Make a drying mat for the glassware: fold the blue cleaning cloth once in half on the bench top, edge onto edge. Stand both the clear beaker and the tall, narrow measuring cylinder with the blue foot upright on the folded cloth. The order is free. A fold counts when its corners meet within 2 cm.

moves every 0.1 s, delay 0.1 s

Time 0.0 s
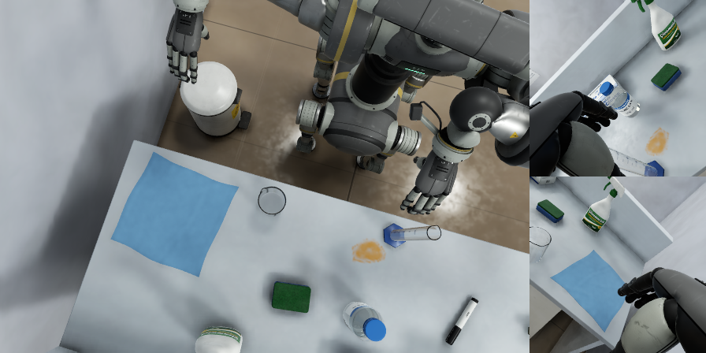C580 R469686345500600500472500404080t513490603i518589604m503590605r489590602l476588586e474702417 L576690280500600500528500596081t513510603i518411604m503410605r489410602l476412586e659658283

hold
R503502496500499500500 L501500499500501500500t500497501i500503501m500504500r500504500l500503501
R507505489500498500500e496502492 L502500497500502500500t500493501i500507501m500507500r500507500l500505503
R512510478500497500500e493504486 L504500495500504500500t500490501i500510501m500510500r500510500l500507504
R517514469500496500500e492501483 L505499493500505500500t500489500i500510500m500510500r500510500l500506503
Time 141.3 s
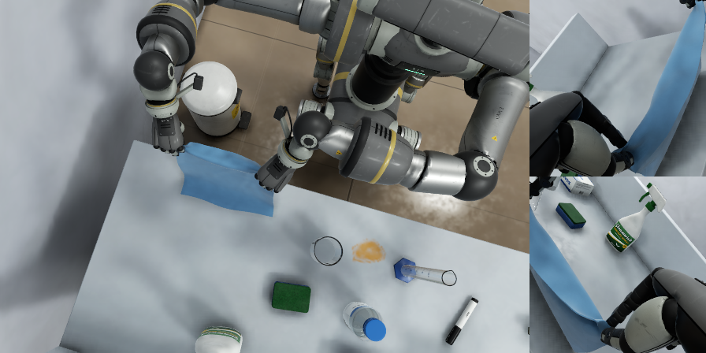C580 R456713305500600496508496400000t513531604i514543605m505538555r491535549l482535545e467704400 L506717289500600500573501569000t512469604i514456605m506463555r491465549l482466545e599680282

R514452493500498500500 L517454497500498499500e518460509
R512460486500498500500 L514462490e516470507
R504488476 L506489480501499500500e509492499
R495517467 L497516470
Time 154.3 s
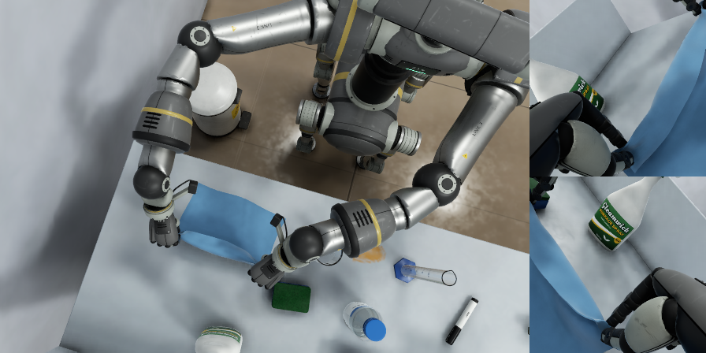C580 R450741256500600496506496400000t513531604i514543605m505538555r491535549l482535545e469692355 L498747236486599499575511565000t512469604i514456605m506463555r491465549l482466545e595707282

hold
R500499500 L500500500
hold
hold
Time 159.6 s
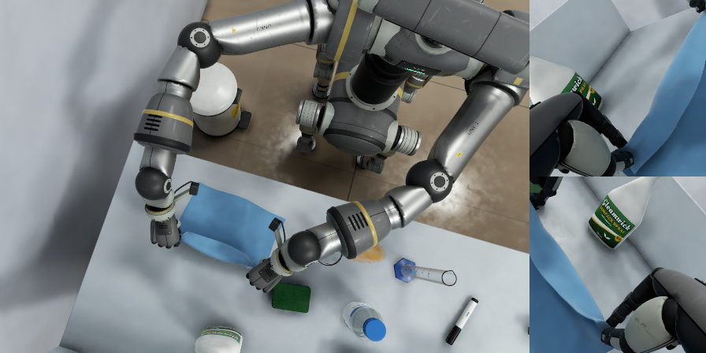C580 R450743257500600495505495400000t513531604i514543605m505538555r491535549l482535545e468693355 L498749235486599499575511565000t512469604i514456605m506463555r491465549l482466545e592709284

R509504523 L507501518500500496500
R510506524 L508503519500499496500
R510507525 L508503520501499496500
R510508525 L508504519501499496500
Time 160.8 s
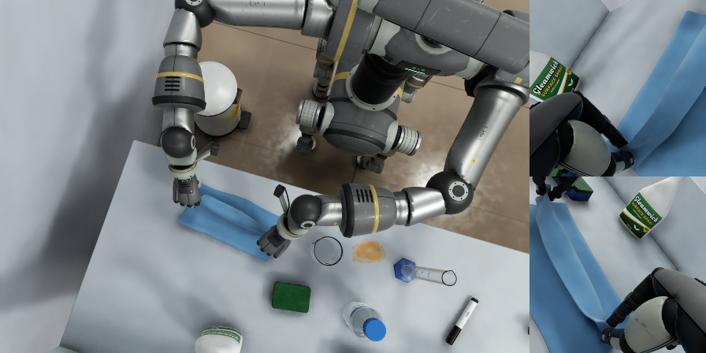C580 R459752280500600495505495400000t513531604i514543605m505538555r491535549l482535545e465698382 L506754254500600500573500568000t512469604i514456605m506463555r491465549l482466545e602707278

hold
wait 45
R503506506 L502504506
R505512512 L504508511e505500497
R506514515 L504510512
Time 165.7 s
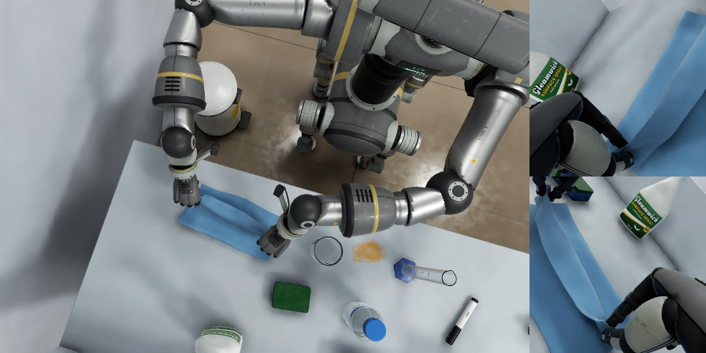C580 R460753281500600495505495400000t513531604i514543605m505538555r491535549l482535545e465698383 L506755255500600500573500568000t512469604i514456605m506463555r491465549l482466545e602708278

R505513513 L504509509
R504513510 L503509508
R503511507 L502508506
R502506504 L501505503
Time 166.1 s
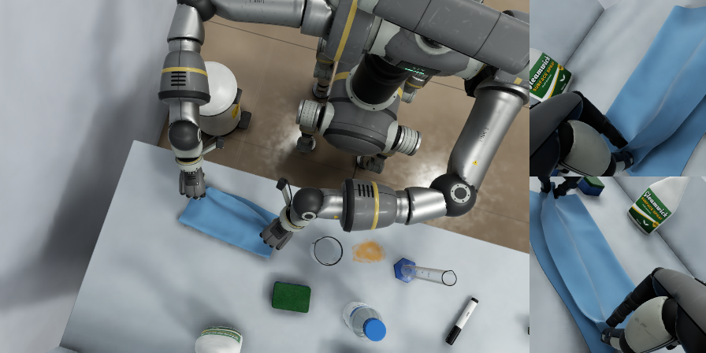C580 R462758286500600495505495400000t513531604i514543605m505538555r491535549l482535545e465701388 L508759259500600500573500568000t512469604i514456605m506463555r491465549l482466545e604709277

R501502502 L501502501
hold
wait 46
L500499500
L499494499
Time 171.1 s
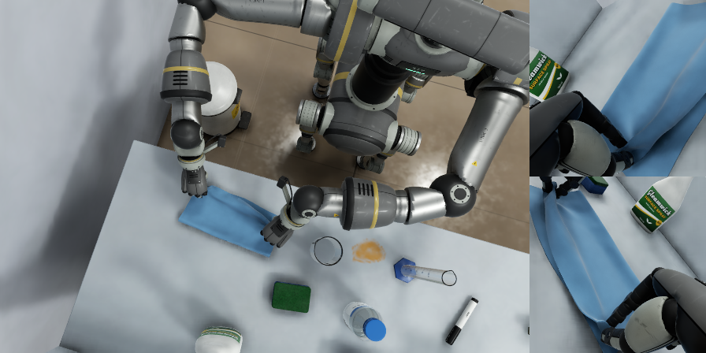C580 R463760287500600495505495400000t513531604i514543605m505538555r491535549l482535545e465701389 L508760260500600500573500568000t512469604i514456605m506463555r491465549l482466545e605710277

L498490499
L499492499
hold
hold
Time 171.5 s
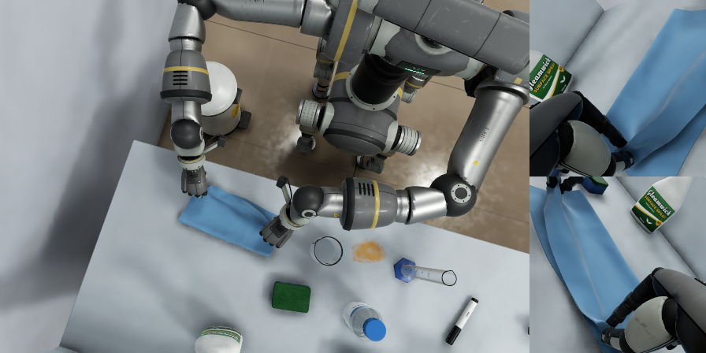C580 R463760287500600495505495400000t513531604i514543605m505538555r491535549l482535545e465701389 L507757260500600500573500568000t512469604i514456605m506463555r491465549l482466545e604708277

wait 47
Rt500503499i500498499m500499501r500500501l501499501 Lt501497499i500502499m500500501r500500501l500500501
Rt500496500i499507500m500499504r500499502l500500502 Lt500505500i499493500m500500504r500501504l501501503
Rt500490500i499514500m500500505r500499505l500499504 Lt500510500i499486500m500501506r500501503l500501503
Rt500489500i499515500 Lt500511501i499486500m500501504l500500503
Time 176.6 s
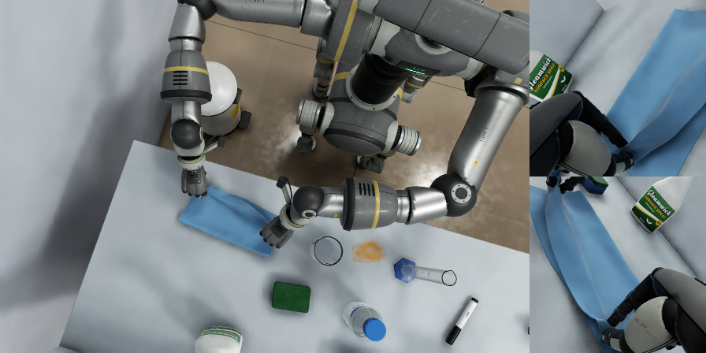C580 R463760287500600495505495400000t513529604i514547605m505537558r491534551l482534546e465701389 L508757260500600500573500568000t512471604i514453605m506463558r491466551l482466547e604708277

Ri499509500m500500502r500500504 Lm500501503r500500502l500500501
Rm500500502r500500502l500500501 Lm499500502l500500501
Lr500500502l500500501
Lr500500502
Rm500500501
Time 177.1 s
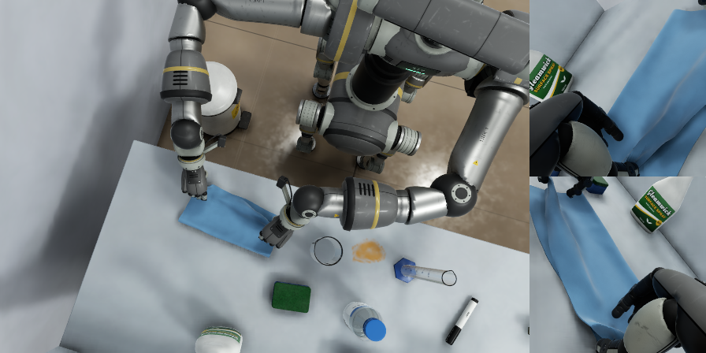C580 R463760287500600495505495400015t513520604i513559605m505537562r491534555l482533549e465701389 L508757260500600500573500568016t512480605i513441605m505464562r491466555l481466549e604708277

Rl501500501 L500499500
R500492500 L500492500
R499483500l500499501 L499482500
R499472498 L499472498
R498467497 L498467497e498480501
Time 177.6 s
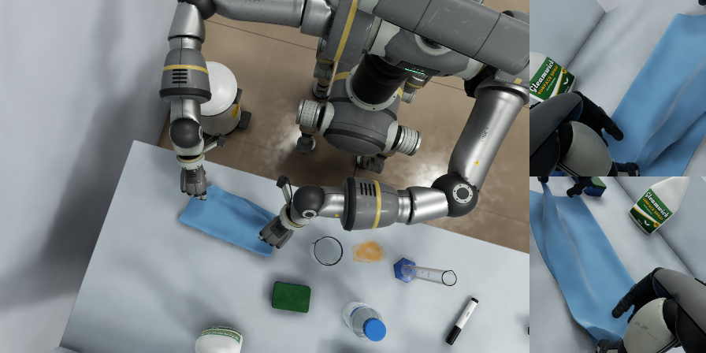C580 R462757287500600495505495400016t513519604i513559605m505537562r491534556l482533550e465701389 L507754259500600500573500568016t512480605i513441605m505464562r491466555l481466549e604707276

R498470496 L498471496
R498479497 L497479497
R498489497 L498489498
hold
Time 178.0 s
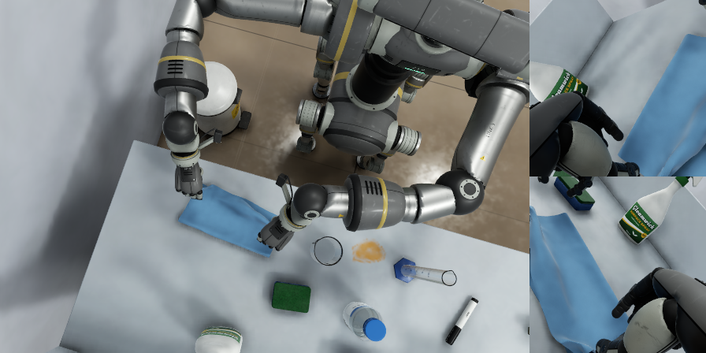C580 R462745286500600495505495400016t513519604i513559605m505537562r491534556l482532550e465699389 L507742258500600500573500568016t512480605i513441605m505464562r491466555l481466549e603700277

hold
hold
L503509502
L507519504
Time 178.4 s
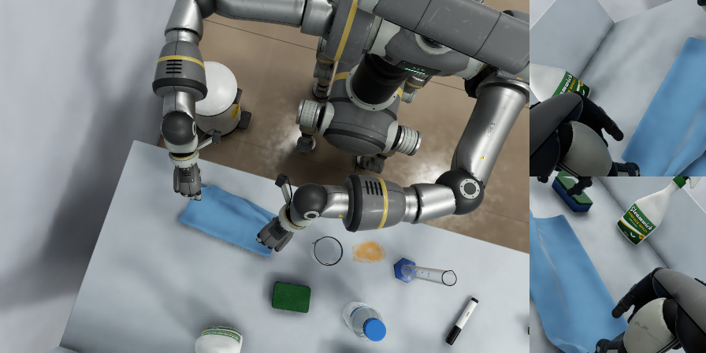C580 R461744286500600495505495400016t513519604i513559605m505537562r491534556l482532550e465699388 L506741258500600500573500568016t512480605i513441605m505464562r491466555l481466549e603699277

L508526505
L507526505
L505525504
L503522502e502509499
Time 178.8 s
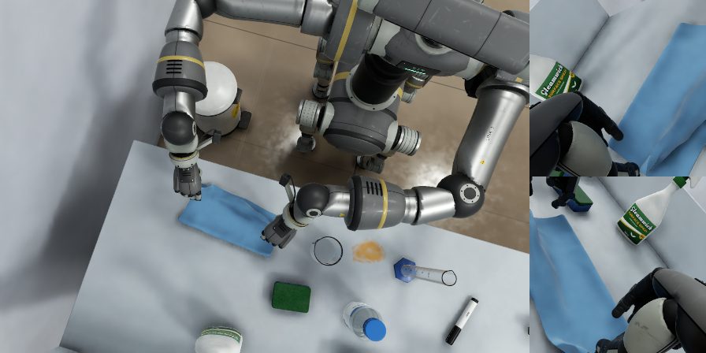C580 R461744286500600495505495400016t513519604i513559605m505537562r491534556l482532550e465699388 L509750260500600500573500568016t512480605i513441605m505464562r491466555l481466549e606705275

L501520501e500507500
L500517500
L499510500
hold
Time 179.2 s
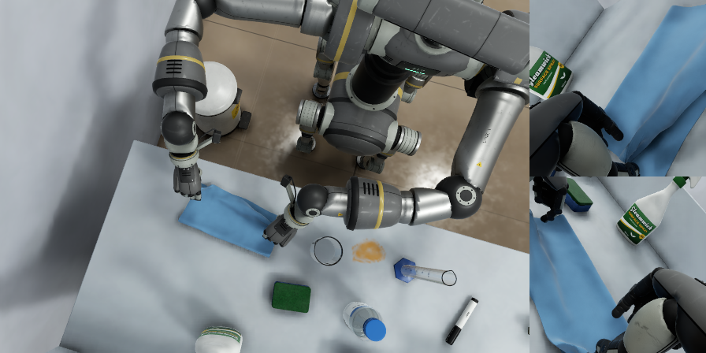C580 R461744286500600495505495400016t513519604i513559605m505537562r491534556l482532550e465699388 L510759260500600500573500568016t512480605i513441605m505464562r491466555l481466549e607709275

hold
hold
Lt500495500i499502500l501501501
Lt500494500i500504500
Lt500494499i500504500
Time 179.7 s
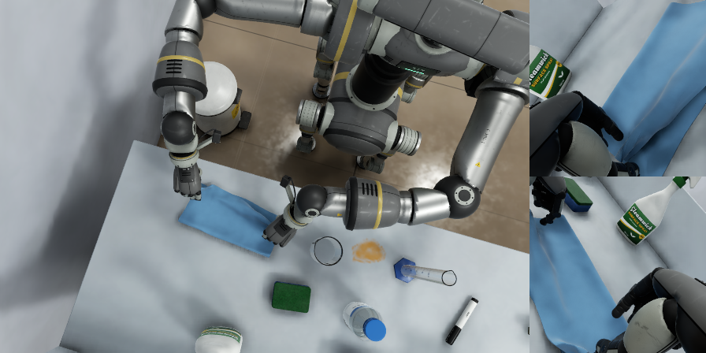C580 R461744286500600495505495400016t513519604i513559605m505537562r491534556l482532550e465699388 L510760260500600500573500568015t512479605i513441605m505464562r491466555l482467550e607709276

Lt500494500i500504500
Li500504500
Lt500496500i500504500
Lt500497500i500505500
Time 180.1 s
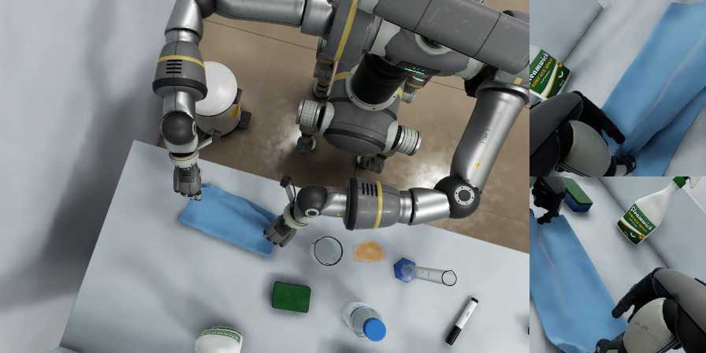C580 R461744286500600495505495400016t513519604i513559605m505537562r491534556l482532550e465699388 L510760260500600500573500568005t512472605i513446605m505464562r491466556l482467550e607709276

Li500505500
Lt500498499i500502499
Lt501492498i501506498m500500499r500500499l500500499
Lt501487496i502511496m501500497r500500497l500500498
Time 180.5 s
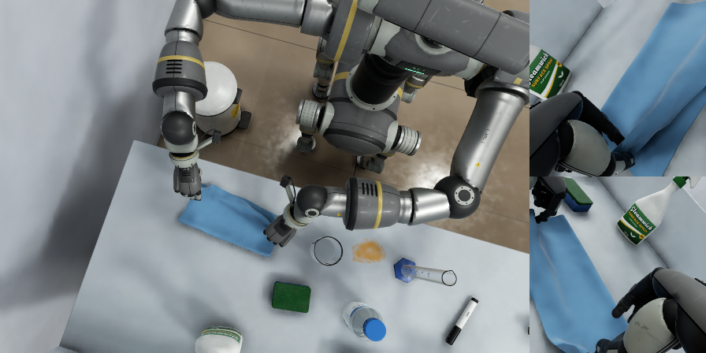C580 R461744286500600495505495400016t513519604i513559605m505537562r491534556l482532550e465699388 L510760260500600500573500568000t513469604i513451605m505464562r491466556l482467550e607709276

Lt501487495i502512496l501500498
Lm500500497l501500498
Li502510496m500500497r500500498l501500498
Lt501490496r500500498
Li501508497m500500497r500500498l500500498
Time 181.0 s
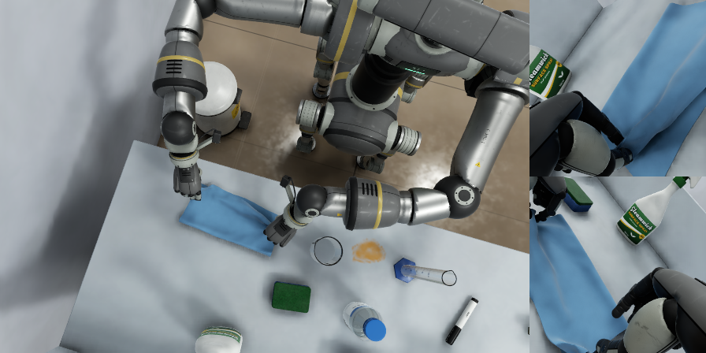C580 R461744286500600495505495400016t513519604i513559605m505537562r491534556l482532550e465699388 L510760260500600500573500568000t513466604i514453604m505464558r492466552l483467547e607709276

Lt501491497r500500498l500500498
L501500501m500500497r500500498
Lr500500498l500499498
Li501507497m500499498r500499498
Lt500492497i501507498
Li501506498m500499499l500499499
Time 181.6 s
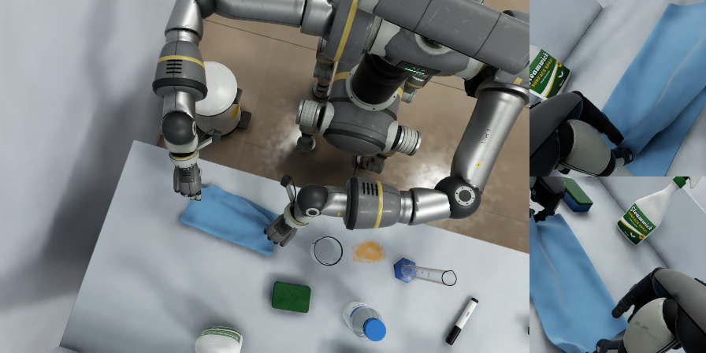C580 R461744286500600495505495400016t513519604i513559605m505537562r491534556l482532550e465699388 L510760261500600500573500568000t513466604i514453604m506463554r492466548l482466544e607709275

Lt500493498r500499499
Lt501494498i501505498
Lr500499500
hold
Lm500500501l500500501
Lt500495498
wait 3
Lr500500501
L500495501i500504499m500500501
L501489503
L504486507
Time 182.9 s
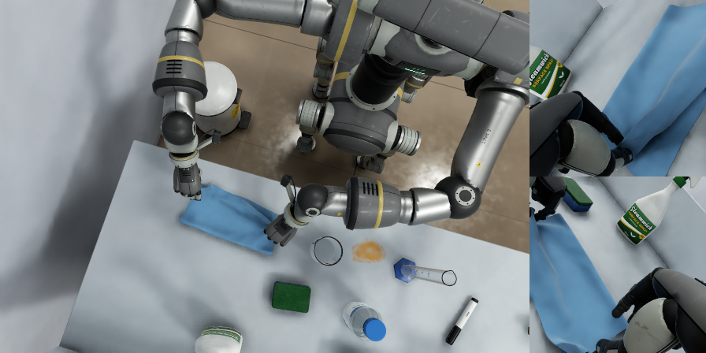C580 R461744286500600495505495400016t513519604i513559605m505537562r491534556l482532550e465699388 L510758261500600500573500568000t513465604i514453605m506462554r492465549l482465544e607709275

L506488512
L507493513
L506497513
L504500509
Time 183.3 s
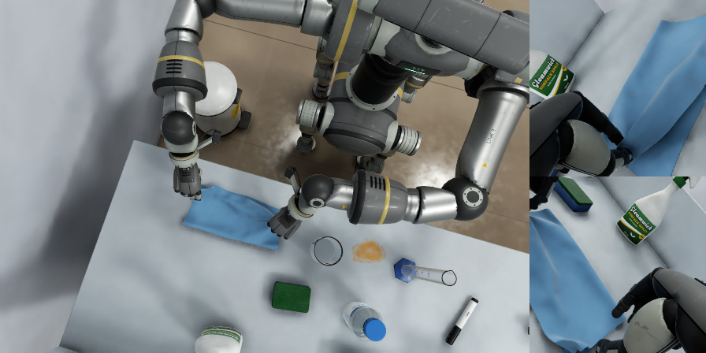C580 R461744286500600495505495400016t513519604i513559605m505537562r491534556l482532550e465699388 L512754266500600500573500568000t513465604i514453605m506462555r492465549l482465544e609706274

L502500504
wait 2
L500500500
hold
L500502501500496500500
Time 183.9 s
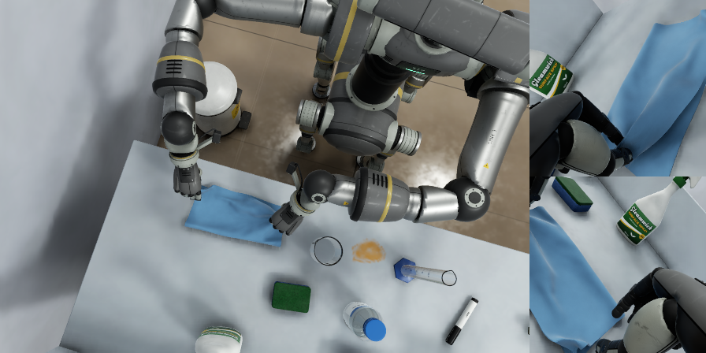C580 R461744286500600495505495400016t513519604i513559605m505537562r491534556l482532550e465699388 L513754267500600500573500568000t513465604i514453605m506462555r492465549l482465544e610706274

L501504501501492500500
L501506502501488499500e493499503
L501507502502485498500e490498505
L501507502502484498500e489502505
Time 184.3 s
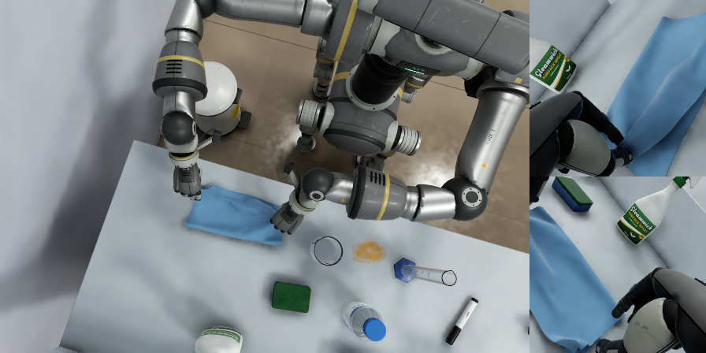C580 R461744286500600495505495400016t513519604i513559605m505537562r491534556l482532550e465699388 L514756268501600501566499575000t513465604i514453605m506462555r492465549l482465544e608707275

L502507501501485499500e491509505
L501506500501490499500e494512504
L500505498500495499500e496511503
L499505496500498500500
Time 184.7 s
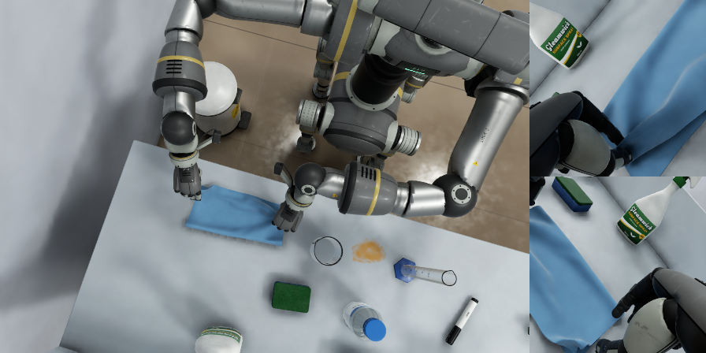C580 R461744286500600495505495400016t513519604i513559605m505537562r491534556l482532550e465699388 L514759268502600504549496587000t513465604i514453605m506462555r492465549l482465544e605709277

L498505494
hold
L499501499
hold
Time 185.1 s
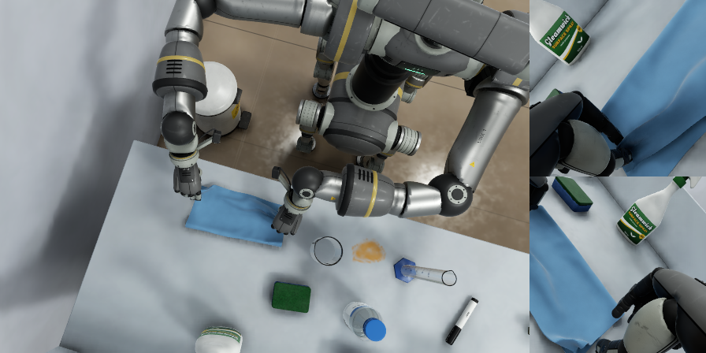C580 R461744286500600495505495400016t513519604i513559605m505537562r491534556l482532550e465699388 L514760267502600504548496588000t513465604i514453605m506462555r492465549l482465544e604712277

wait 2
Lt500501500i500500499m500500501r500500501l500500501
Lt500511501i499491500m500501504r500502503l501502503
Lt500517501i499486501m500501506r500502504l501502505
Lt500516501i499487501r500502503
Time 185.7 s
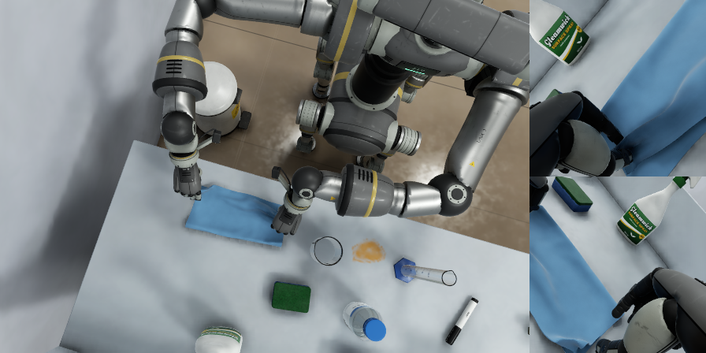C580 R461744286500600495505495400016t513519604i513559605m505537562r491534556l482532550e465699388 L514760267502600504548496588000t513468604i513451604m506463556r492465550l482466545e604712277

Lt500509500m500501503r500500502l500500503
Lm500500502r500500502
hold
hold
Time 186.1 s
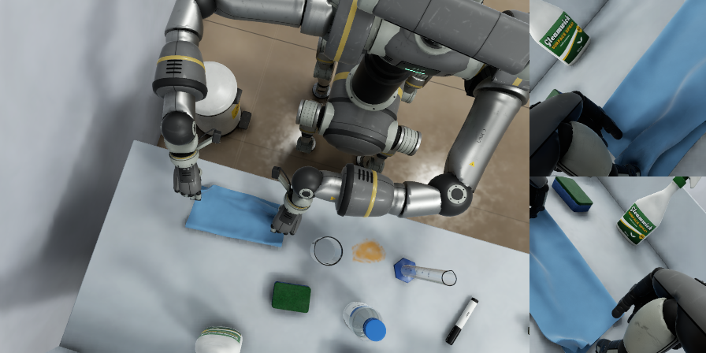C580 R461744286500600495505495400016t513519604i513559605m505537562r491534556l482532550e465699388 L514760266502600504548496588020t513483605i512438605m506464562r492467554l482467550e604712277

Lr500499501
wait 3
L499498499
L498496497
L498495496
